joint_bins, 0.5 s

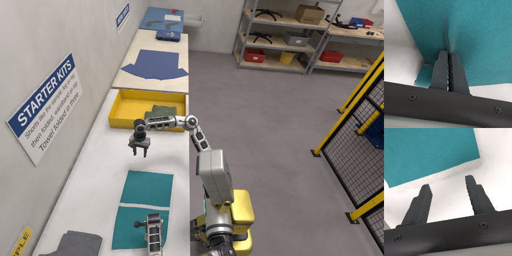R joints -37 135 40 78 133 -87 -63, 479 -324 992, 3 15 -99, 98 -18 0, 50. L joints 114 30 -112 119 104 -72 60, 354 87 821, 0 0 -100, -38 -92 0, 4. Torso joints 258. Base. Camera 295 496 2010, -9 -72 -68, -99 3 11

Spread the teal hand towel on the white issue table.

128 128 128 128 128 128 128 116 128 129 128 129 127 129 129 109 128 128 128 128
